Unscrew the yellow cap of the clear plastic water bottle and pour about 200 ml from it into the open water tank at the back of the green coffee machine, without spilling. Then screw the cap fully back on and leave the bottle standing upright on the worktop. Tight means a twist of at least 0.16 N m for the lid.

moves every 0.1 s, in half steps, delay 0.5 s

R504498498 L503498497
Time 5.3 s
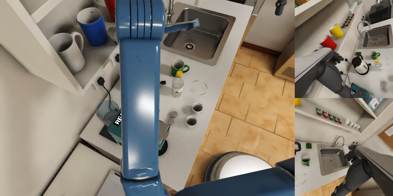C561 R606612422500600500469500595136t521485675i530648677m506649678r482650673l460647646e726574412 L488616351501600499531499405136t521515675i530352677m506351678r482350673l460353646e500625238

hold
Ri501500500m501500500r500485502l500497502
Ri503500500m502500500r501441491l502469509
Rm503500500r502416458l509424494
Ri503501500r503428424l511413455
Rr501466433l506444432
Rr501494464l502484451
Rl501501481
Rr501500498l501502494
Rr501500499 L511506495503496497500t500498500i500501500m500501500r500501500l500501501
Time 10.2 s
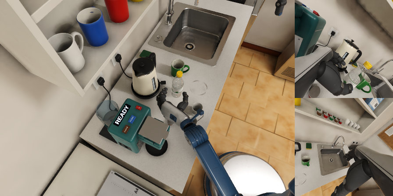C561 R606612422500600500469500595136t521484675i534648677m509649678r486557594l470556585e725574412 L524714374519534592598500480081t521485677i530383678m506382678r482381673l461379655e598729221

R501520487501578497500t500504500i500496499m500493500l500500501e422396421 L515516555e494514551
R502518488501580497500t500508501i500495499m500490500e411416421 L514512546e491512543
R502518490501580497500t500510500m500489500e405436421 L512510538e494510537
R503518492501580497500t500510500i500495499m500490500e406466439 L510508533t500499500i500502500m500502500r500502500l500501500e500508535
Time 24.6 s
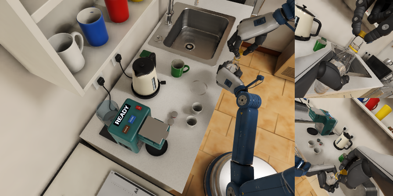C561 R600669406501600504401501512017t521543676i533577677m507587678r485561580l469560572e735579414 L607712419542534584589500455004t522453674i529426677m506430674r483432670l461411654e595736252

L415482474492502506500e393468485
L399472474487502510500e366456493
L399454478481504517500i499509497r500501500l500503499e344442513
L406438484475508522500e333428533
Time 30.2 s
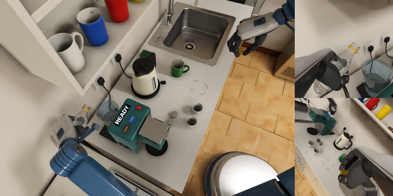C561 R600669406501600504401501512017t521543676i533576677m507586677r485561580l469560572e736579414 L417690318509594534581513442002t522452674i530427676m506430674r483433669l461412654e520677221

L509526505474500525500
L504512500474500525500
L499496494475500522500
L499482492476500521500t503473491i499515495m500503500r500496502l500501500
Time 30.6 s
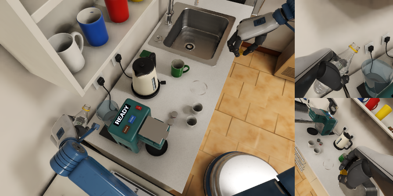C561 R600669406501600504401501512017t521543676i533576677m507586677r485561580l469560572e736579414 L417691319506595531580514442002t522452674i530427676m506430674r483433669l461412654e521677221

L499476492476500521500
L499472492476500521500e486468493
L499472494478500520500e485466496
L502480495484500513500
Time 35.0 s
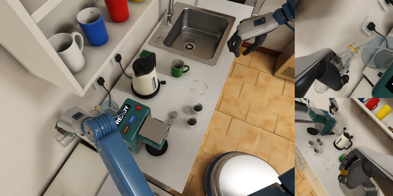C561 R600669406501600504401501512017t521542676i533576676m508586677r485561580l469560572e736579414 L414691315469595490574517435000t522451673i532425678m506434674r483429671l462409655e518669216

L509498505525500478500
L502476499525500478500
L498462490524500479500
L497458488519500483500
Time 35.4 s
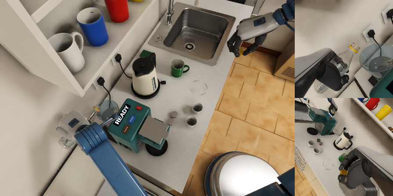C561 R600669406501600504401501512017t521542676i533576676m508586677r485561580l469560572e736579414 L416696317486599508577516439000t522451673i532425678m506434674r483429671l462409655e521674217

L499468492512500488500
L501480497507500495500
hold
hold
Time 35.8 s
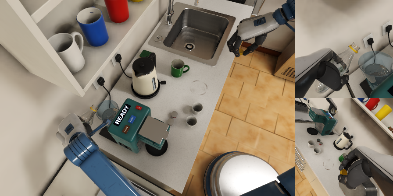C561 R600669406501600504401501512017t521542676i533576676m508586677r485561580l469560572e736579414 L418696319500597524580514441000t522451673i532425678m506434674r483429671l462409655e521677219

Rt501530490i498494498
hold
hold
hold
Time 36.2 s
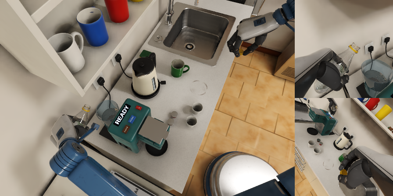C561 R600669405501600504401501512017t521542676i533576676m508586677r485561580l469560572e736579414 L417689318509593535581513443000t522451673i532425678m506434674r483429671l462409655e520676221

hold
hold
hold
hold
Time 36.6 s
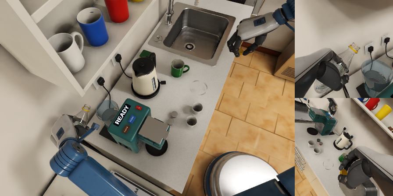C561 R600669406501600504401501512017t521543676i533577677m508586677r485561580l469560572e736579414 L417689319509593535581513443000t522451673i532425678m506434674r483429671l462409655e520677221

hold
hold
hold
hold
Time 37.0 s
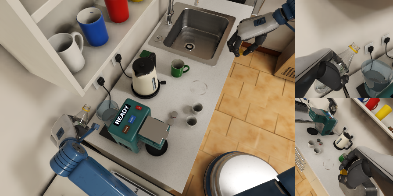C561 R600669406501600504401501512017t521543676i533577677m508586677r485561580l469560572e736579414 L417689318509593535581513443000t522451673i532425678m506434674r483429671l462409655e520677221

hold
hold
hold
hold
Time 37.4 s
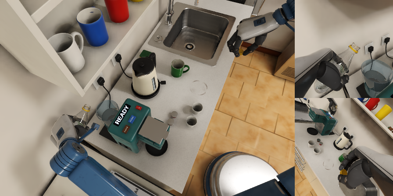C561 R600669406501600504401501512017t521543676i533577677m508586677r485561580l469560572e736579414 L417689318509593535581513443000t522451673i532425678m506434674r483429671l462409655e520677221

hold
L519476505
L538456512500502500500
L559438525498504501500
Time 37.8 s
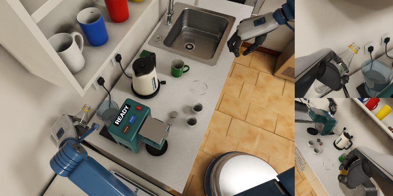C561 R600669406501600504401501512017t521543676i533577677m508586677r485561580l469560572e736579414 L417689318509593535581513443000t522451673i532425678m506434674r483429671l462409655e520677221

L574432535498506501500e494484496
L589430549500506500500e492484497
L597434558501506497500e490484502
L602442565e488484507
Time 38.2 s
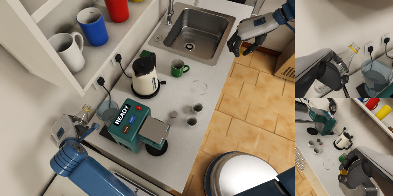C561 R600669406501600504401501512017t521543676i533577677m508586677r485561580l469560572e736579414 L418688319509593535581513443000t521451673i532425678m506434674r483429671l462409655e520677221

L604448568501506497500e485482511
L605456570501506497500e484482513
L605460572501506497500e480480515
L607468571502506495500e479476518
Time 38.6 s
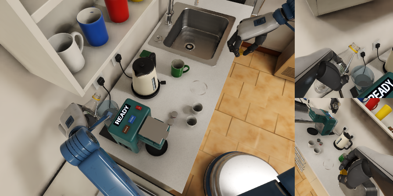C561 R600669406501600504401501512017t521543676i533577677m508586677r485561580l469560572e736579414 L435674328509593535579514440000t521451673i532425678m506434674r483429671l462409655e520675219

L609474570e479476518
L611478570505504496500e481474517
L613484569505504496500e479474518
L613494569506502493500e478472520
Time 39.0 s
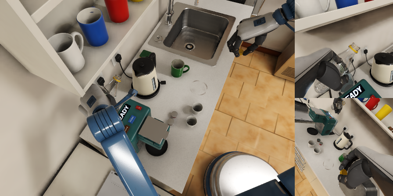C561 R600669406501600504401501512017t521543676i533577677m508586677r485561580l469560572e736579414 L453665341511593535578514439000t522451673i532425678m506434674r483429671l462409655e518673221

L612500567508502492500e479472522
L613506564508502492500e479472522
L614514562509502492500e480472524
L613522560509500492500
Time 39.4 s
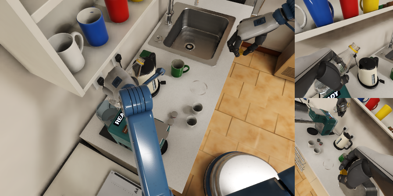C561 R600669406501600504401501512017t521543676i533577677m508586677r485561580l469560572e736579414 L476660356514592536577513437000t521451673i532425678m506434674r483429671l462409655e515669224

L611530559510498489500
L610536557512498488500
L606544554514498487500e495518544
L604550553516498487500
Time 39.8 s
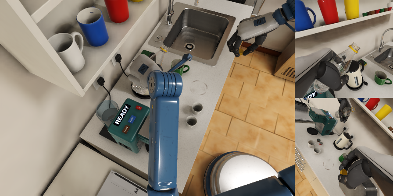C561 R600669406501600504401501512017t521543676i533577677m508586677r485561580l469560572e736579414 L499661371518590540577512437000t522451673i532425678m506434674r483429671l462409655e511663228

L602556554517496484500
L602562554519496483500
L601568552519496483500
R503498497 L601572548521494482500
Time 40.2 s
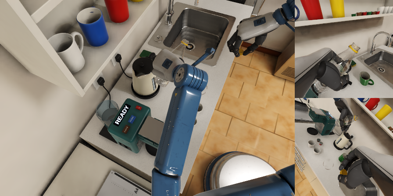C561 R600669406501600504401501512017t521543676i533577677m508586677r485561580l469560572e736579414 L522667385523586546578511439000t521451673i532425678m506434674r483429671l462409655e506658234

L600574544522494480500
L599578538525492478500e617634513
L599580531527492477500e632626497
L595578522527492477500e644616481
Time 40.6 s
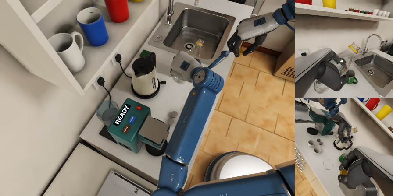C561 R600669406501600504401501512017t521543676i533577677m508586677r485561580l469560572e735578414 L543679397530577556581510443000t521451673i532425678m506434674r483429671l462409655e511675246

L590572516527492477500e652602473
R504498498 L590560511524492479500e652586478
L594548511519492483500e646572489
L591530515513494490500e627554506
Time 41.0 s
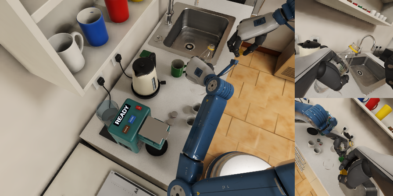C561 R600669406501600504401501512017t521543676i533577677m508586677r485561580l469560572e735578414 L564694407538563568585507447000t521451673i532425678m506434674r483429671l462409655e531703252

L587518519508496494500e602540519
L572506519e576528528
L559504516501500497500e556520528
L545500513e539512524
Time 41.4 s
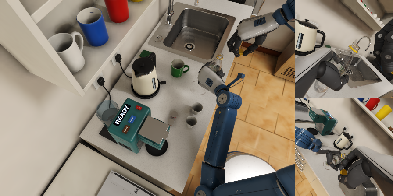C561 R600669405501600504401501512017t521543676i533577677m508586677r485561580l469560572e735579414 L583708412542542580588502452000t521451673i532425678m506434674r483429671l462409655e561724247

L534498509e526508519
L520496502e511504515
L508498499e501502508
Le496500506
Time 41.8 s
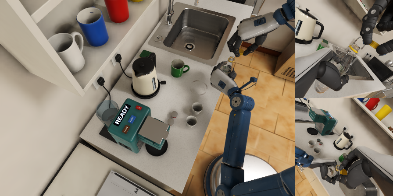C561 R600669406501600504401501512017t521543676i533577677m508586677r485561580l469560572e735579414 L600712416542534584590501455000t521451673i532425678m506434674r483429671l462409655e583733249

hold
R501500497499500498500
R501506497499500492500
R500514496496500486500
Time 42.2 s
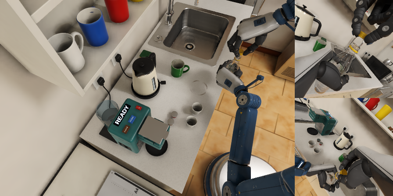C561 R600669406501600504401501512017t521543676i533577677m508586677r485561580l469560572e735579414 L607712419542533584589500455000t521451673i532425678m506434674r483429671l462409655e590735252

R498518494496500482500
R495516498497500484500
R497512497500500489500
R501510497
